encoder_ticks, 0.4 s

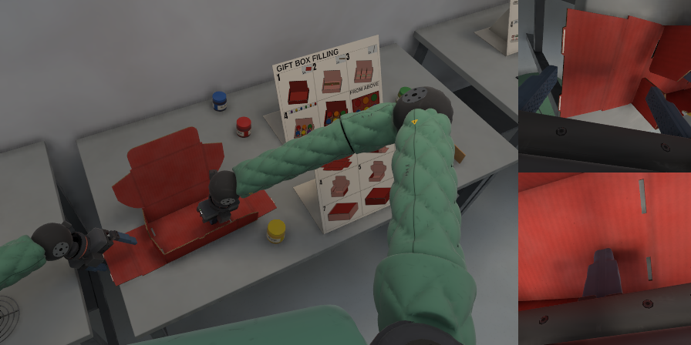R joints 88 40 -123 110 -115 47 -110, 687 -134 16, 17 17 -97, 21 -97 -13, 0. L joints 63 55 -92 112 79 -44 64, 654 150 38, 9 -53 -85, 15 -83 53, 110. Torso joints 781. Base. Camera 66 -16 1076, 56 -23 -80, -34 -94 4
3048,2503,643,3303,734,2578,798,0,2760,2669,1000,3328,2950,1549,2776,110,781,0,0,2048

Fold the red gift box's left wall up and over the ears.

3034,2498,642,3293,723,2568,803,0,2757,2655,999,3322,2935,1547,2792,110,779,0,0,2048
